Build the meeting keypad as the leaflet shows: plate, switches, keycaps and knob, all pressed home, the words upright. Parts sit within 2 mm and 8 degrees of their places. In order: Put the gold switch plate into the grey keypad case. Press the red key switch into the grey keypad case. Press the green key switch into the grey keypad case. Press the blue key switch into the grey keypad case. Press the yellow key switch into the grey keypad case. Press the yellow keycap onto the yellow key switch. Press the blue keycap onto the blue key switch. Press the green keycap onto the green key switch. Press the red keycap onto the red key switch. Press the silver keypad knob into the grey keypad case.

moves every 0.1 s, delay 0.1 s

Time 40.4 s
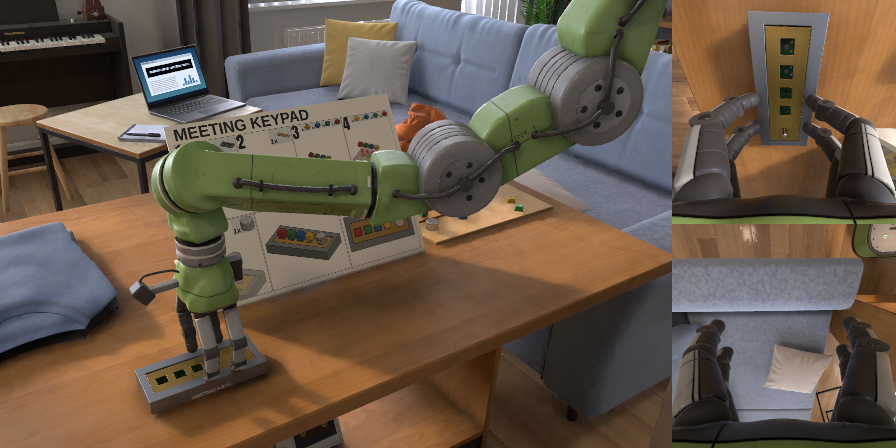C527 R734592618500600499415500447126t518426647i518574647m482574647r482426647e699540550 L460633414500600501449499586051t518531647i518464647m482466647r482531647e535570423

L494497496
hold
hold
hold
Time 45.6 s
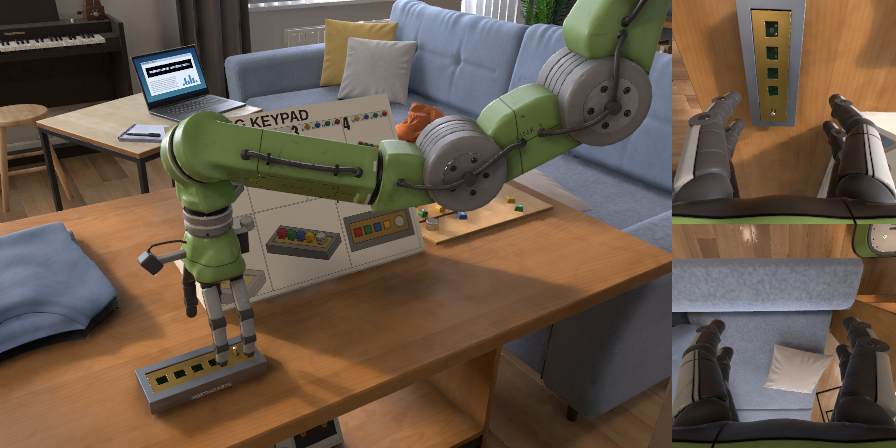C527 R734592617500600499415500447126t518426647i518574647m482574647r482426647e699540550 L462627421499600501449499586118t518567649i518433649m482434649r482567649e538569425

Lt500509497
Li500497499
L500500500t500497500i500500499m500501500r500499500
L504499505t500488500i500506500m500507500r500493500
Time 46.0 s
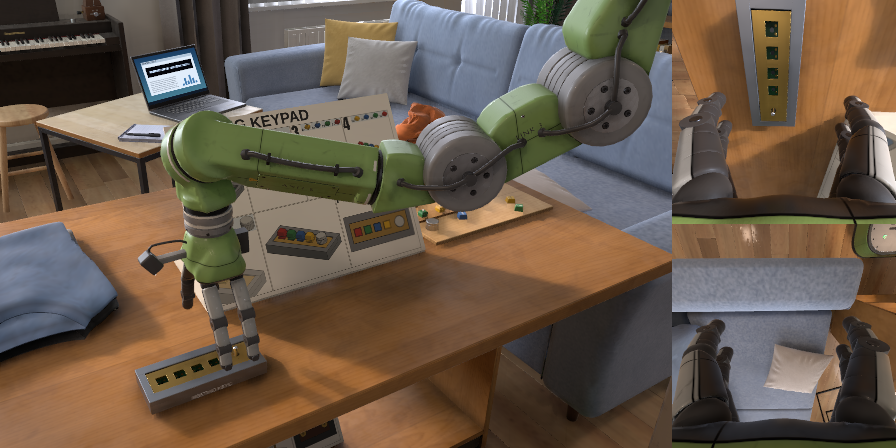C527 R734592618500600499415499447126t518426647i518574647m482574647r482426647e699540550 L462627421499600501449499586126t518575647i518427647m482427647r482574647e538569426

L511497512t500487500i500511500m500512500r500488500
L518496521t500490500i500511500m500511500r500489500
L524495527500500499500t500493499i500510499m500511499r500490499
L530495532t500495500i500510500m500511500r500489500
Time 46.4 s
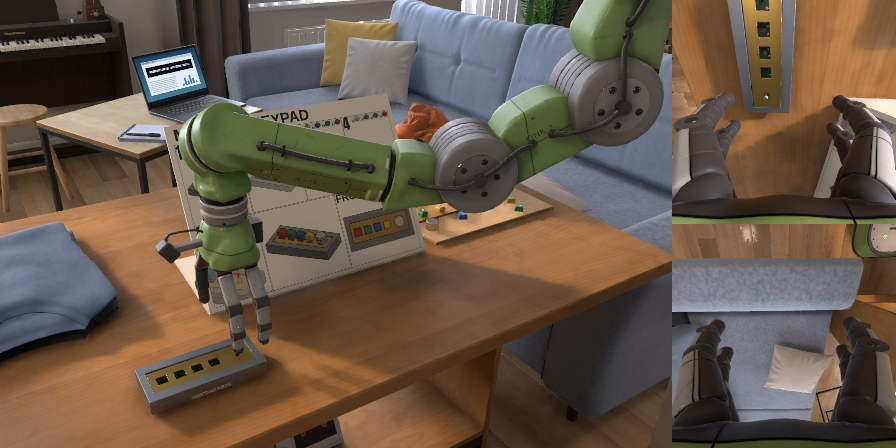C527 R734592617500600499415500447126t518426647i518574647m482574647r482426647e699540550 L468625429499600501449499586105t518560647i518440647m482440647r482560647e545571428

L533495535t500495500i500511500m500511500r500489500
L535496536t500495500i500512500m500512500r500488500
L535496536t500493500i500511499m500512496r500489497
L536498534t500492500i500511494m500512492r500489493
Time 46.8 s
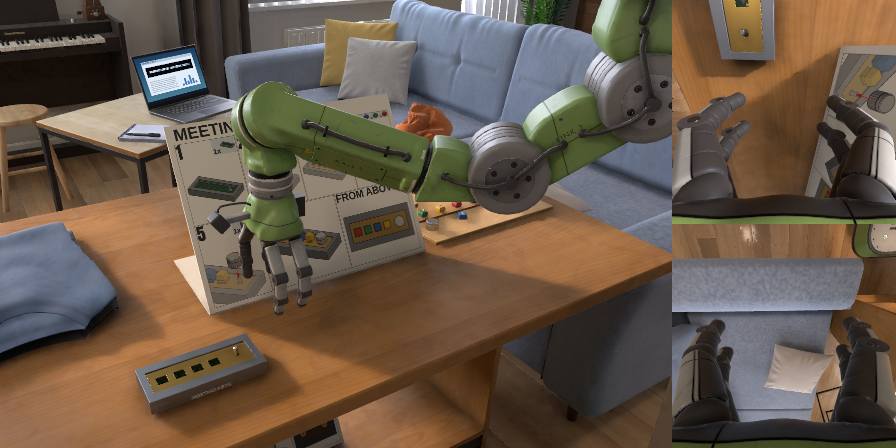C527 R734592618500600499415500447126t518426647i518574647m482574647r482426647e699540550 L483623445499600500449499586084t518553647i518453647m482455646r482546646e558574432

L537500534t500492500i500512488m500513486r500488487
L538501532t500492497i500513485m500512487r500488486
L538501531t500491493i500511489m500510491r500489490
L540500530t500491490i500510494m500510496r500489495
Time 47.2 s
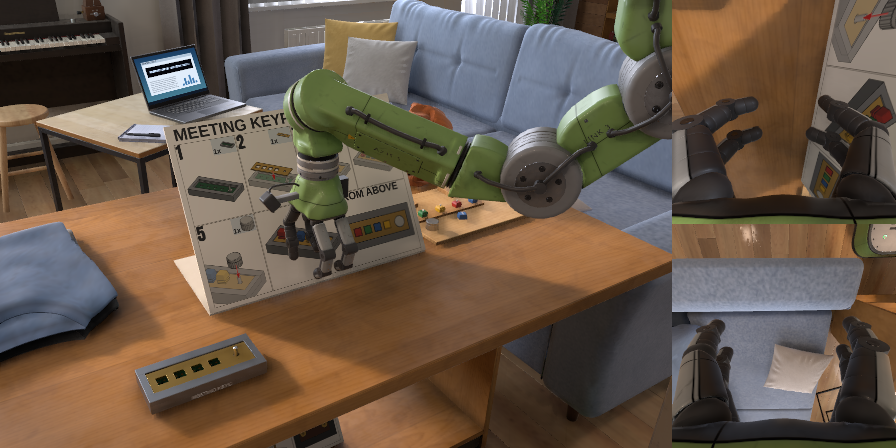C527 R734592618500600499415500447126t518426647i518574647m482574647r482426647e699540550 L498623459499600500449499586058t518542644i518469632m482470631r482531632e569575432

L542500530t500490487i500510498m500506499r500491499
L544499530t500489490i500505500m500505500r500495500
L545498530t500491494i500504500m500503500r500497500
L546499530t500492498i500502500r500498500
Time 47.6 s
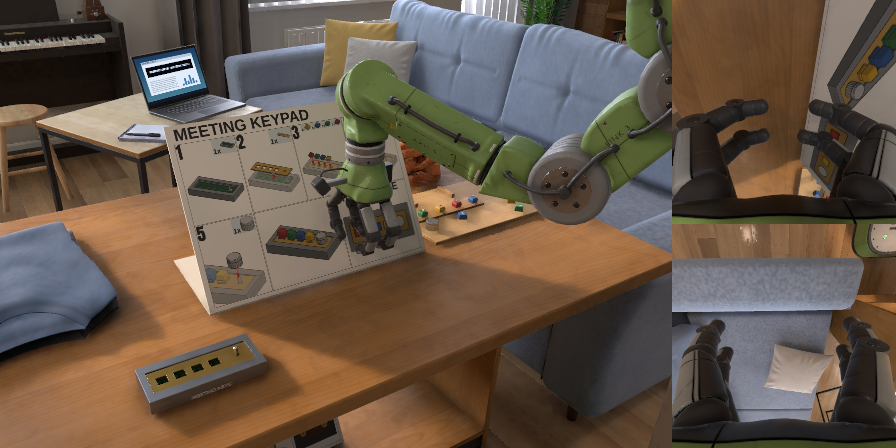C527 R734592618500600499415499447126t518426647i518574647m482574647r482426647e699540550 L517622472499600500449499586037t518529631i518477631m482477630r482523630e578576429

L545500529t500493499
L545500527t500500499i500504499m500504499r500496499
L546499527t500499500i500501500m500501500r500499500
L547500527i500501500m500501500r500499500
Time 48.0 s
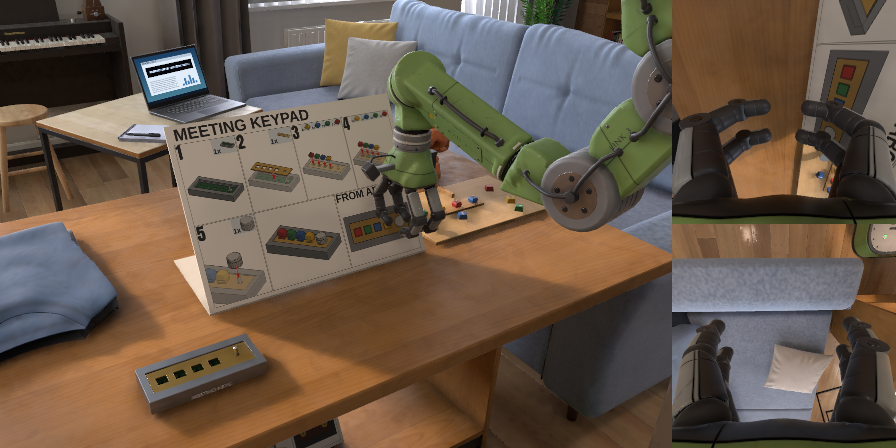C527 R734592618500600499415500447126t518426647i518574647m482574647r482426647e698540550 L536622485499600500449499586030t518525630i518480630m482480630r482520630e581577425

L546501527t500495499i500505498m500505498r500496498
L543501528t500497500i500499500m500499500r500501500
L541501531m500498501
L537501536
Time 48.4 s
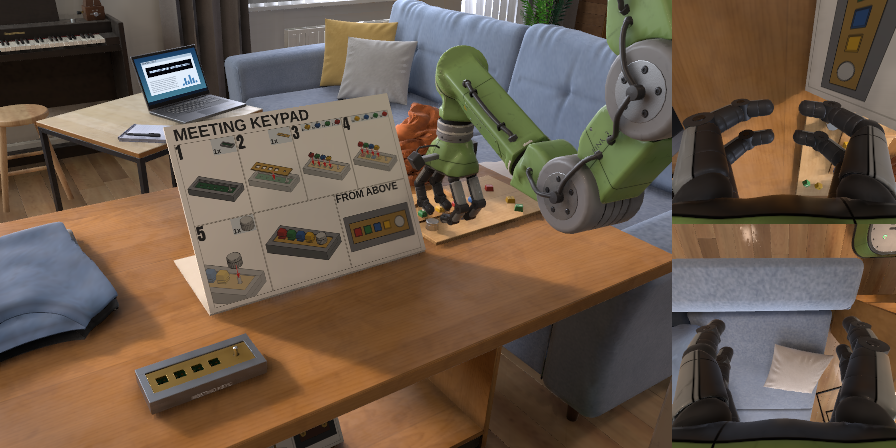C527 R734592618500600499415500447126t518426647i518574647m482574647r482426647e698540550 L554622498499600500449499586025t518522630i518480630m482480630r482520630e579579427

L532500541i500498501r500502501
L527499547
L523499551
L516499551
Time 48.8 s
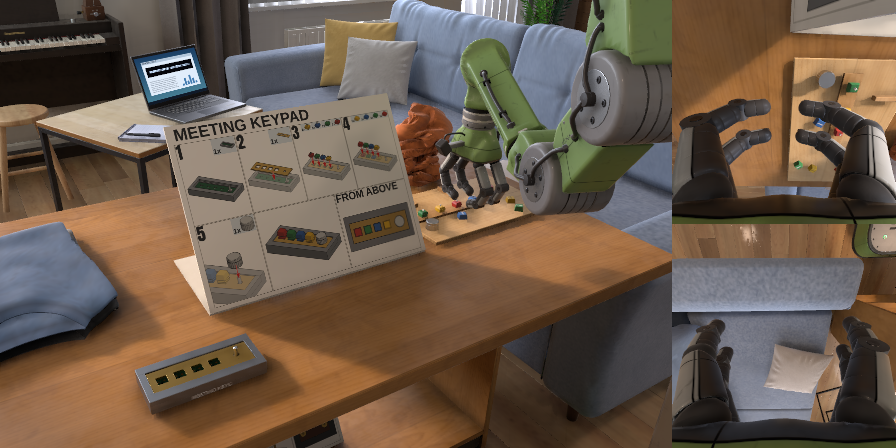C527 R734592618500600499415500447126t518426647i518574647m482574647r482426647e698540550 L566622517499600500449500586027t518522631i518479631m482478631r482521631e576579443

L510499549
L503502544
L496505538
L492507529
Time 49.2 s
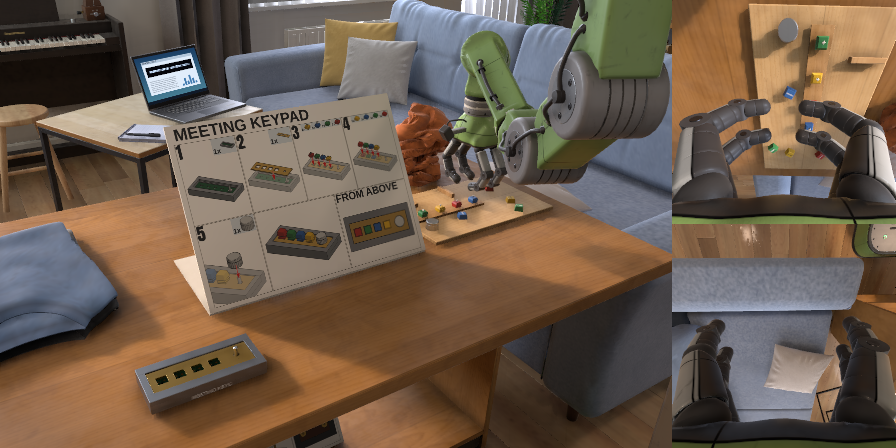C527 R734592618500600499415500447126t518426647i518574647m482574647r482426647e698540550 L568624536500600500449500586027t518522631i518479631m482478631r482521631e575576460

L492506520
L494503510
L496500503501501500500
hold
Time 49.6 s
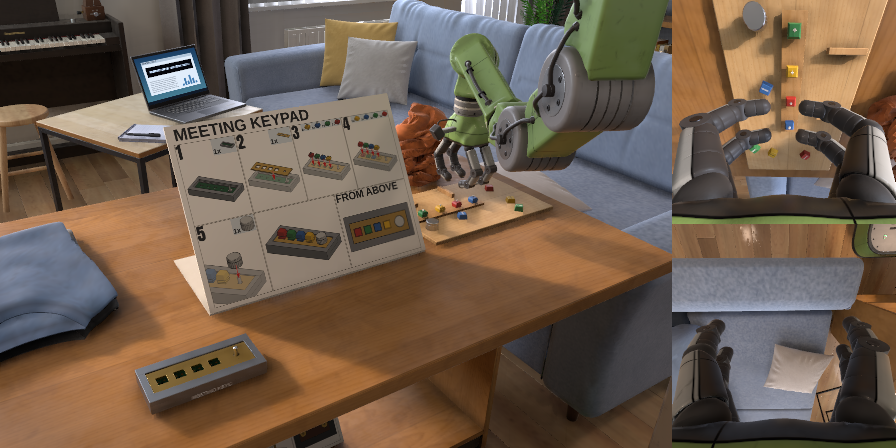C527 R734592618500600499415500447126t518426647i518574647m482574647r482426647e698540550 L565626541500600500449500586027t518522631i518479631m482478631r482521631e574575465

hold
hold
hold
L498502500499500502500
L497504500498500504500
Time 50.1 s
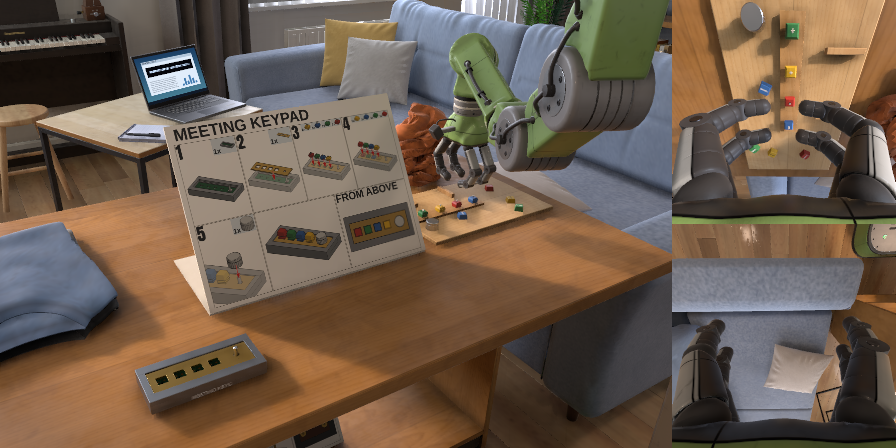C527 R734592618500600499415499447126t518426647i518574647m482574647r482426647e699540550 L565626542499600500449499586027t518522631i518479631m482478631r482521631e574575466

L497506500497499506500
L496507500496499508500
L496508500495500510500
L495509499494500511500
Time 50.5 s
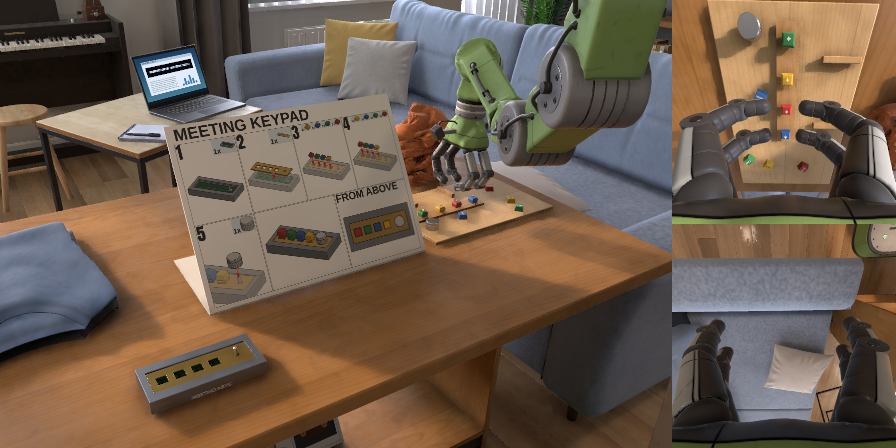C527 R734592618500600499415499447126t518426647i518574647m482574647r482426647e699540550 L563629542488599494449499586027t518522631i518479631m482478631r482521631e575574469

L495509499494500511500
L495509500494500510500
L496508499495500509500
L497506499496500508500
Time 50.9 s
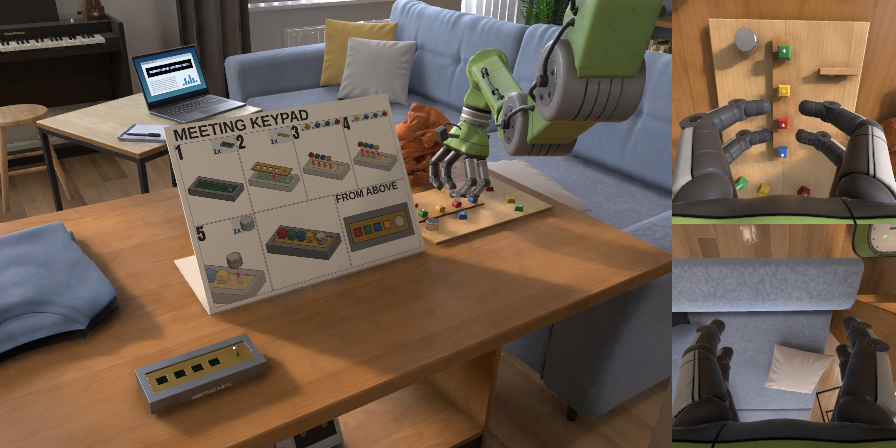C527 R734592618500600499415500447126t518426647i518574647m482574647r482426647e698540550 L561633542474595485449500586027t518522631i518479631m482478631r482521631e578572474

L498505498497500507500
L499503499
L499501498499500502500
hold
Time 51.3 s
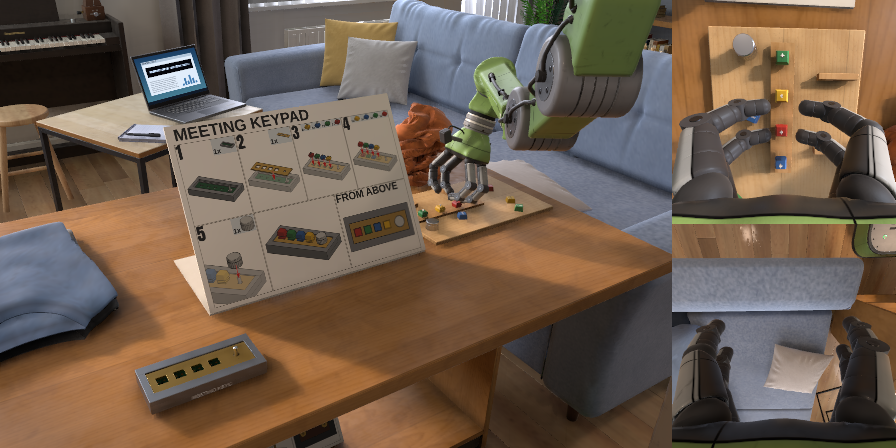C527 R734592618500600499415499447126t518426647i518574647m482574647r482426647e698540550 L560635542468593481449499586027t518522631i518479631m482478631r482521631e579571476

hold
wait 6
L501501498
L501503498
L501504499501500500500
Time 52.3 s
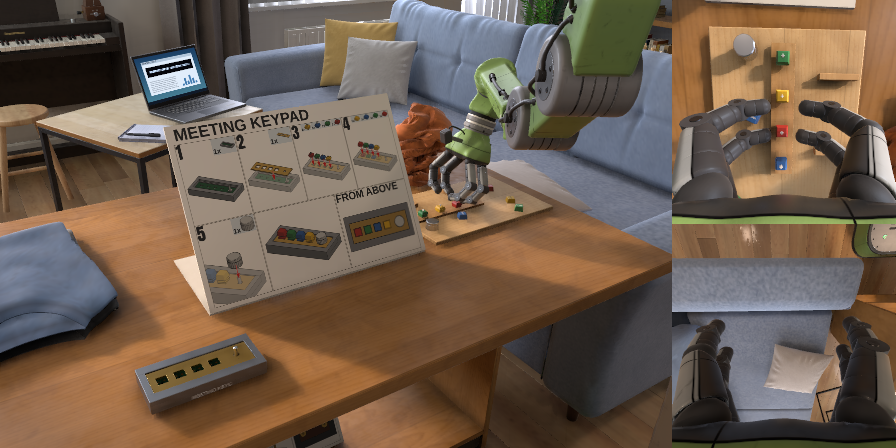C527 R734592618500600499415499447126t518426647i518574647m482574647r482426647e699540550 L560636542467593481449499586027t518522631i518479631m482478631r482521631e579571476

L501504499
L501503498
L500503498
L500502498
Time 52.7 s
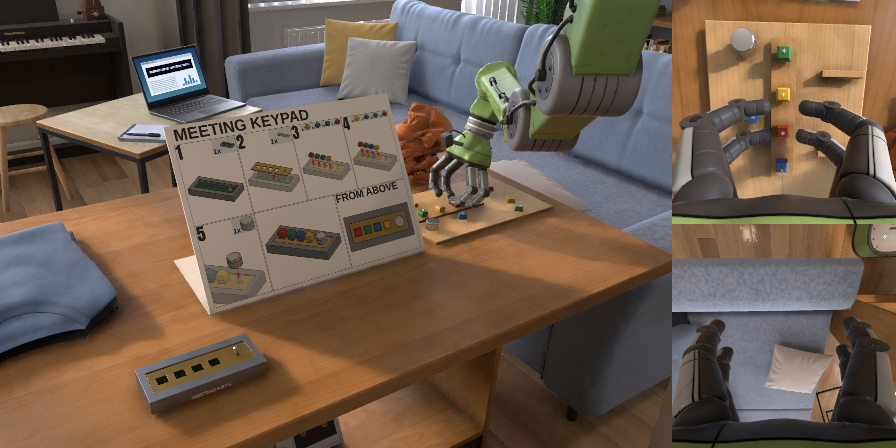C527 R734592618500600499415499447126t518426647i518574647m482574647r482426647e699540550 L561637542467593482449499586027t518522631i518479631m482478631r482521631e579572476

L500501499
hold
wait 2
Lt500494500i500505500m500505500r500495500
L500500498
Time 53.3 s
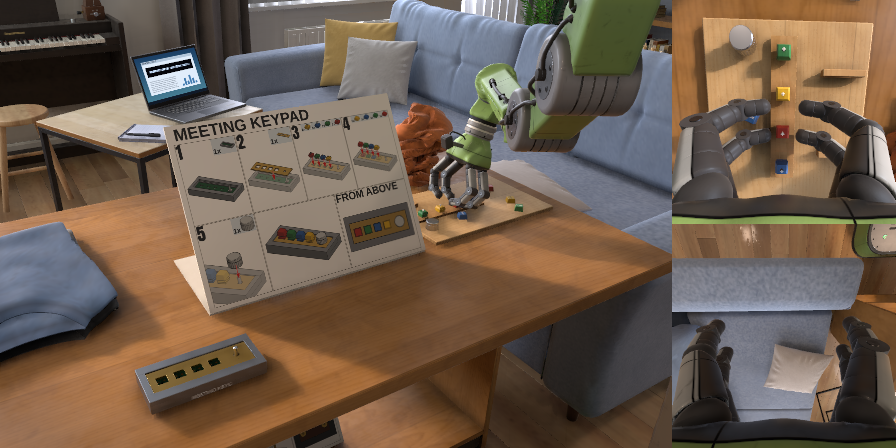C527 R734592618500600499415499447126t518426647i518574647m482574647r482426647e699540550 L561638542467593482449499586027t518522631i518479631m482478631r482521631e579572476

Li500505500m500505500r500495500
Lt500497500i500505500m500505500r500495500
L499499498i500505500m500505500r500495500
Lt500498500i500505500m500505500r500495500
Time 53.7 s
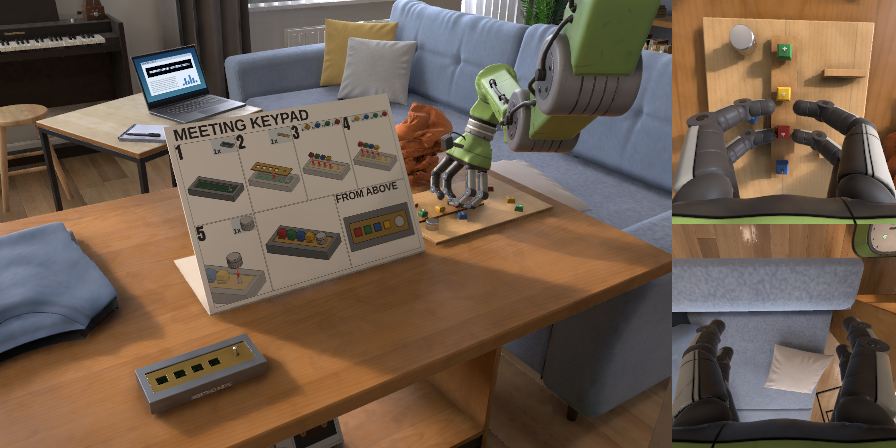C527 R734592618500600499415499447126t518426647i518574647m482574647r482426647e699540550 L561638542467593482449499586015t518515631i518485631m482485631r482515631e579572476

Lt500497500i500505500m500505500r500495500
Lt500496500i500505500m500500499r500500499
Lt500496500i500505500m500500499r500500499
Lt500496500i500505500
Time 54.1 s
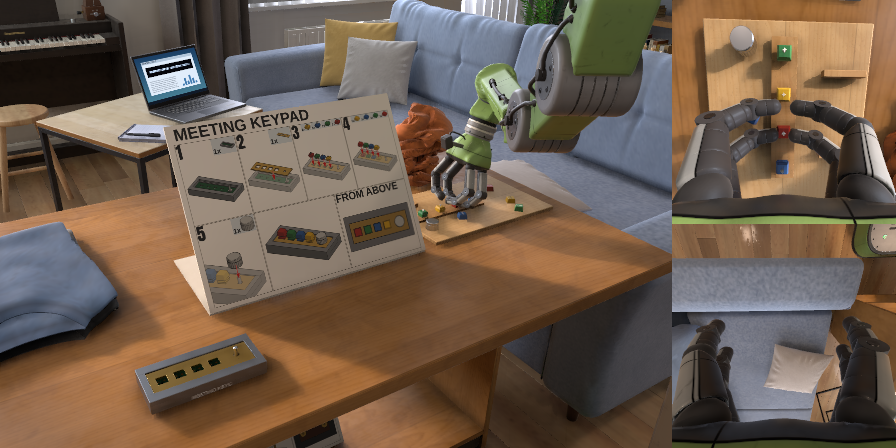C527 R734592618500600499415499447126t518426647i518574647m482574647r482426647e699540550 L561638542467593482449499586005t518512631i518491631m482486631r482514631e579572476

Lt500496500i500505500
Lt500496500
Lt500496500
Lt500500499i500502498m500502499r500499499
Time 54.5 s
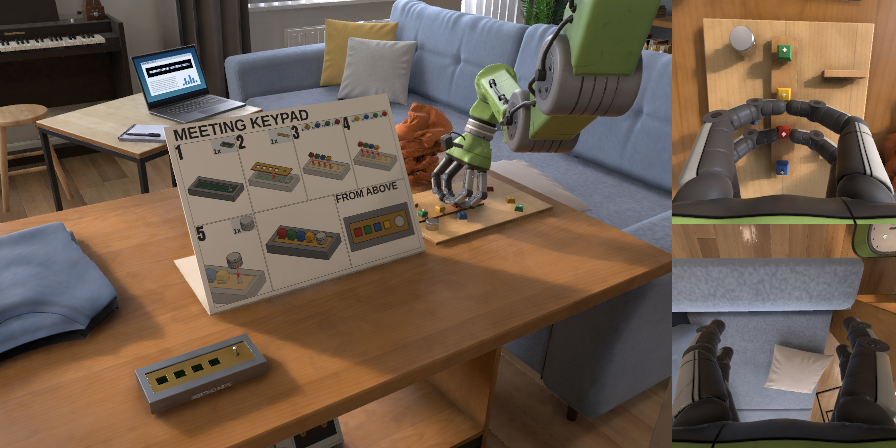C527 R734592618500600499415499447126t518426647i518574647m482574647r482426647e699540550 L561638542467593482449499586000t518507632i518494632m482486631r482514630e579572476

Lt500499498i500505497m500505498r500496498
Lt500498497i500506496m500506497r500494497
Li500506497
Lr500495498
Lt500497498i500506496m500506497r500494497
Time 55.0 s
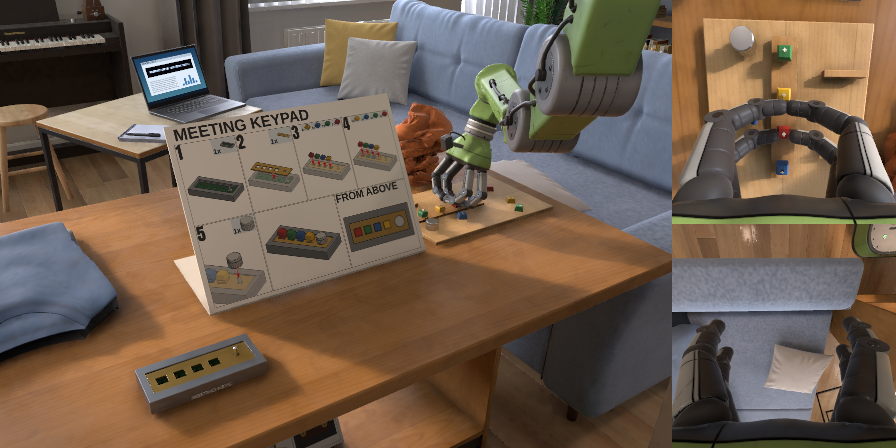C527 R734592618500600499415499447126t518426647i518574647m482574647r482426647e699540550 L561638542467593482449499586000t518508630i518496630m482487630r482513630e579572476

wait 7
L500496498
L500493498
L500490498
L500488498
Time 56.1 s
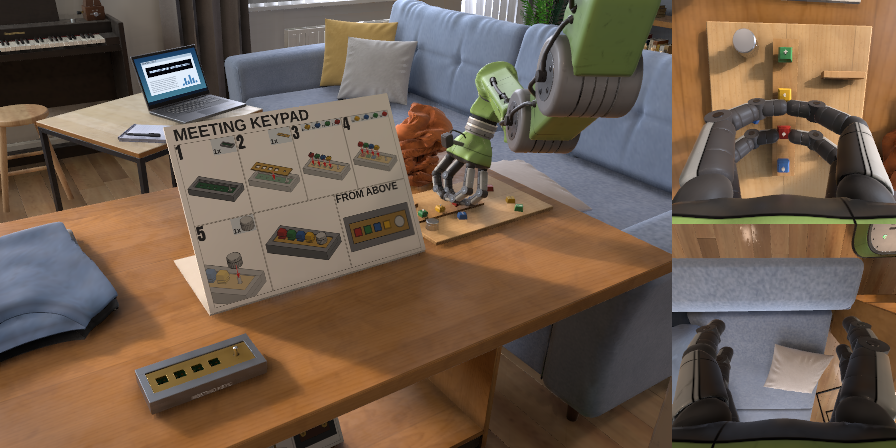C527 R734592618500600499415499447126t518426647i518574647m482574647r482426647e699540550 L561636541467593482449499586000t518508630i518496630m482487630r482513630e579572475

L500488498
L500488498
L500490499
L499493499
